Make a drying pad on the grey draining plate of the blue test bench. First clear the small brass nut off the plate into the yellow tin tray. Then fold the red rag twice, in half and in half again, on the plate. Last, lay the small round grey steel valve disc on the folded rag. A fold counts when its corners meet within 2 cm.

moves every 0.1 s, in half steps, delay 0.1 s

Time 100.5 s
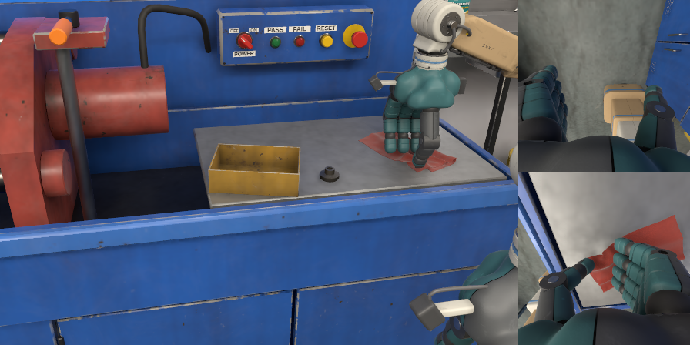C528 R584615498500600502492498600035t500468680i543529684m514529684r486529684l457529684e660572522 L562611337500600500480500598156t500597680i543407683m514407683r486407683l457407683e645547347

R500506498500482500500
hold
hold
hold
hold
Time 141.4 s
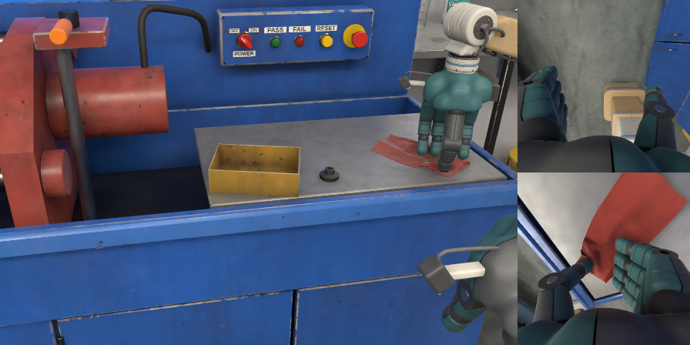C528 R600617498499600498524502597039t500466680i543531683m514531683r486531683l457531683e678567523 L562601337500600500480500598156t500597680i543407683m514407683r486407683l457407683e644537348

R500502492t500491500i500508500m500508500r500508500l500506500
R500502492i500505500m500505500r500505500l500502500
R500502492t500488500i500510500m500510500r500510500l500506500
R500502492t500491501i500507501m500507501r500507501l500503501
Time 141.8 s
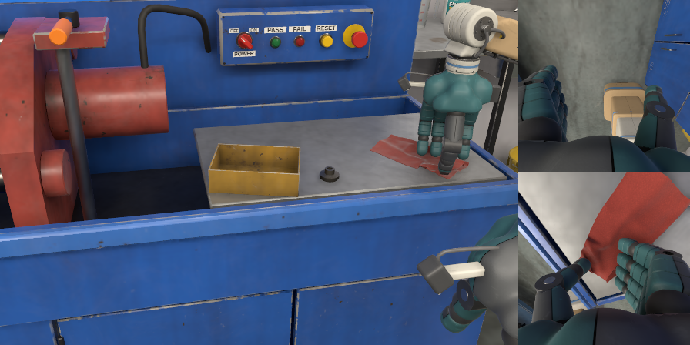C528 R599617496500600499524501597051t500460680i543537683m514537683r486537683l457537683e678568521 L562602337500600500480500598156t500597680i543407683m514407683r486407683l457407683e644537348

R500502492500500500500t500488500i500511500m500512500r500512500l500506500
R502502491m500509500l500503500
R503502493t500489500i500512500m500512500r500512500l500505500
R503502493t500497500i500510500m500510500r500510500
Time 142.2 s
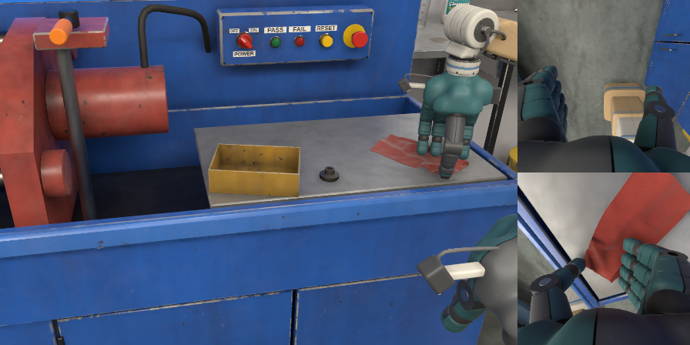C528 R599617495500600499524501597070t500450680i543546683m514546683r486546683l457546683e677569518 L562602337500600500480500598156t500597680i543407683m514407683r486407683l457407683e644537348

Rt500501500
R502500498i500505500
R502492500t500503500i500503500m500503500r500503500
R502484500i500501500m500502500r500502500
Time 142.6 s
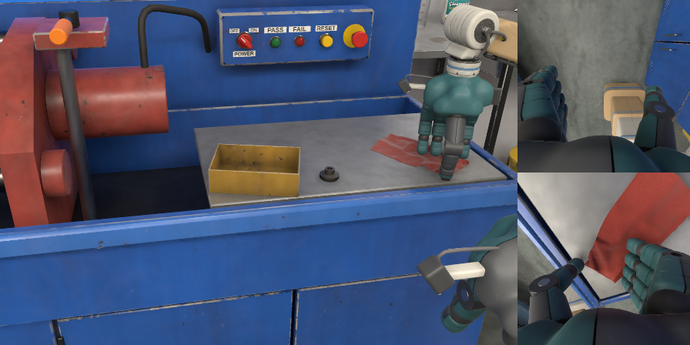C528 R599617494500600500524500597078t500448680i543551683m514551683r486551683l457551683e677569517 L562602337500600500480500598156t500597680i543407683m514407683r486407683l457407683e644537348

R502476500i500498500m500498500r500498500
R502472500i500496500m500496500r500496500
R504474499i500496500m500496500r500496500
R502480498i500497500m500497500r500497500
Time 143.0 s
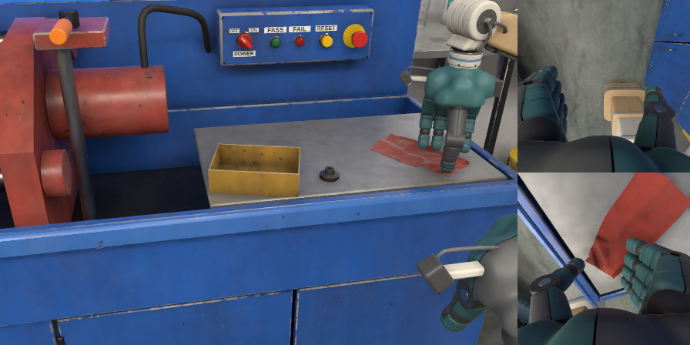C528 R599613494500600499524501597074t500449680i543549683m514549683r486549683l457549683e676568519 L562601337500600500480500598156t500597680i543407683m514407683r486407683l457407683e644537348

hold
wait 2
R504496499
Rt500503500i500497500m500497500r500497500l500497500
R501496506502494500500t500508500i500492500m500492500r500492500l500492500
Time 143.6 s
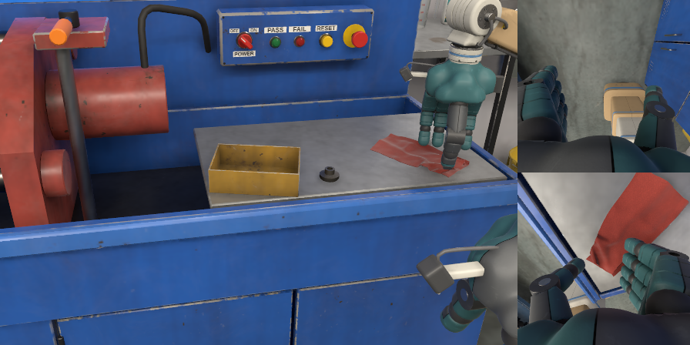C528 R599611494500600499524501597072t500449680i543547683m514547683r486547683l457547683e675568520 L562601337500600500480500598156t500597680i543407683m514407683r486407683l457407683e644537347

R498496513502486500500t500512500i500488500m500488500r500488500l500488500
R497498517500482500500t500512500i500488500m500488500r500488500l500488500
R498498519500482500500t500508500i500495500m500495500r500495500l500495500
R498496519500480500500t500506499i500498500m500498500r500498500l500498500
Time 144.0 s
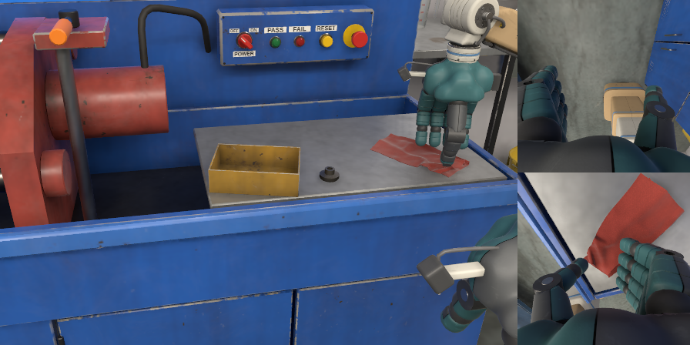C528 R598611496500600499515501599054t500457681i543537684m514537684r486537684l457537684e674567522 L562602337500600500480500598156t500597680i543407683m514407683r486407683l457407683e645537347

R497496517500480500500t500502500i500498500m500498500r500498500l500498500
R499496515500484502500t500502500i500499500m500499500r500499500l500499500
R500496512502488502500t500509498i500496499m500496499r500496499l500496499
R501496506500492500500t500502500i500498500m500498500r500498500l500498500
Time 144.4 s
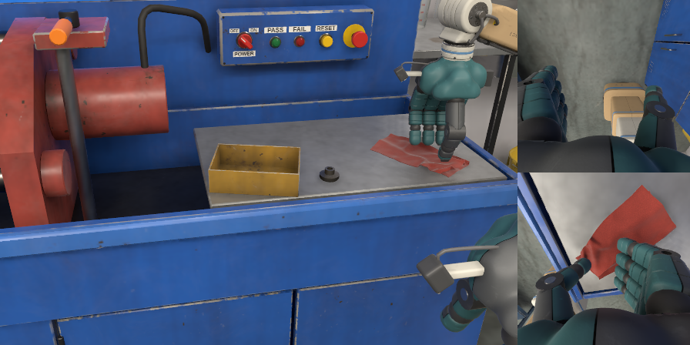C528 R597611500500600499501501600046t500462680i543534684m514534684r486534684l457534684e674565527 L562601337500600500480500598156t500597680i543407683m514407683r486407683l457407683e645537347

R500496500500498500500t500504500
Rt500509498i500495499m500495499r500495499l500495499
Rt500501500i500499500m500499500r500499500l500499500
R504498497t500499500
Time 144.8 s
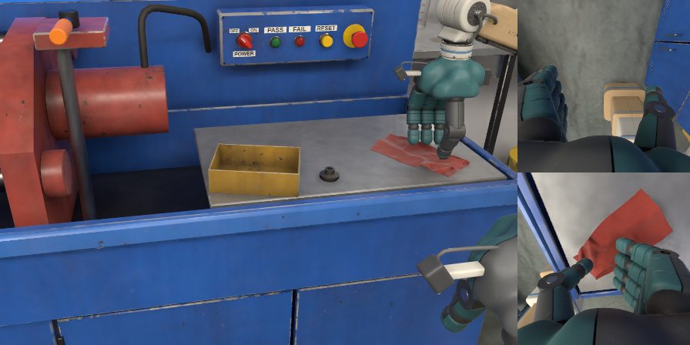C528 R597611501500600500498500600039t500467680i543532683m514532683r486532683l457532683e674564527 L562602337500600500480500598156t500597680i543407683m514407683r486407683l457407683e645537347

R506502489500508500500
R508506480502514500500t500497501
R508512480502512500500
R508516486500508500500
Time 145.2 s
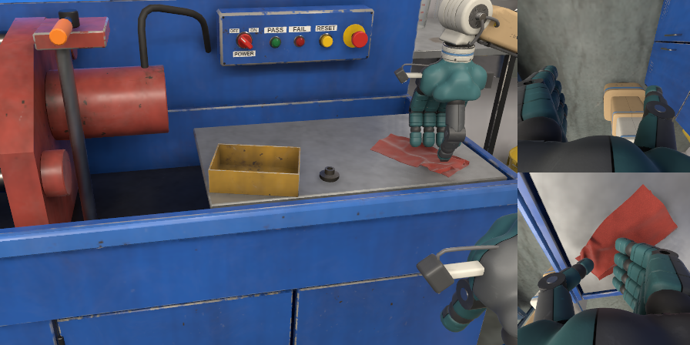C528 R598613499500600500503500600038t500467680i543531683m514531683r486531683l457531683e674566524 L562601337500600500480500598156t500597680i543407683m514407683r486407683l457407683e645537347

R505510495
hold
hold
R502496498
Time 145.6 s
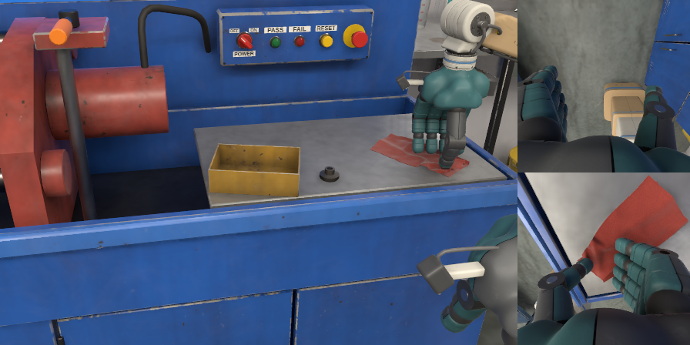C528 R598615498500600500507500600039t500466680i543531683m514531683r486531683l457531683e676567522 L562601337500600500480500598156t500597680i543407683m514407683r486407683l457407683e645537347

R502498498
R502502498
R502506500
R502508500
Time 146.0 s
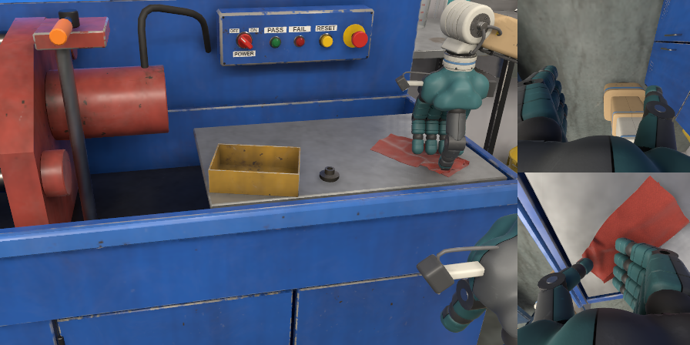C528 R598616498500600500507500600039t500466680i543531683m514531683r486531683l457531683e676567521 L562601337500600500480500598156t500597680i543407683m514407683r486407683l457407683e644537347

R502508500
R502496500
hold
hold
